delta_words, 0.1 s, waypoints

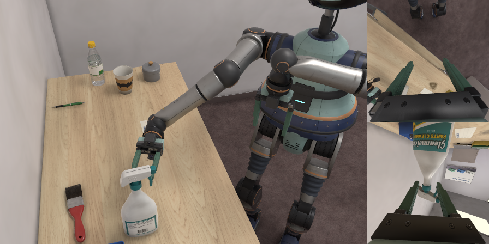R -119 786 684, -14 0 -99, 99 0 -14, 46. L 262 707 805, 0 100 0, 86 0 -51, 80. Camera 969, 0 65 76, 100 0 0

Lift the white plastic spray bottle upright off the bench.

R left 9 near 50 tipaway 1 close 1 L right 0
